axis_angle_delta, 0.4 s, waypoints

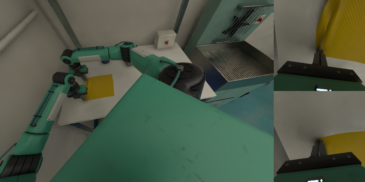R 702 -220 13, 0 0 -100, -66 -76 0, 6. L 566 -100 13, 0 0 -100, -67 -74 0, 2. Camera 94 -59 585, 30 -44 -85, -83 -56 0

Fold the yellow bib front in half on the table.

right position: -0.2 -0.4 1.3; rotation: -0.19 0.57 -0.80 0.6; gripper: 0.7
left position: -0.3 -0.3 1.4; rotation: 0.38 0.89 -0.26 0.2; gripper: 0.0
